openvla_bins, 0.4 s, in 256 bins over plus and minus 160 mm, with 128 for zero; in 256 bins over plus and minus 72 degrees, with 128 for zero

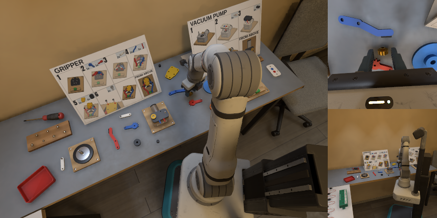R 137 -88 968, 0 44 90, 77 -58 28, 38. Base. Camera 1651, -3 -47 -88

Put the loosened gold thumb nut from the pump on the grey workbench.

130 131 128 148 113 135 89 128 128 128
